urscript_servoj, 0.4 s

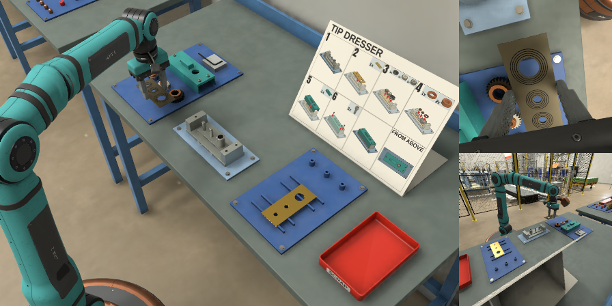R joints -11 2 100 -1 78 -58, 660 114 91, 0 -1 -100, -94 35 0, 56. Camera -177 -740 1018, 56 40 -72, 52 -85 -7
servoj([-0.1918, 0.0273, 1.7457, -0.0088, 1.3689, -1.0176])
rq_move(126)

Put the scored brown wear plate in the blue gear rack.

servoj([-0.3194, 0.0980, 1.7480, -0.0013, 1.2932, -0.8921])
rq_move(156)
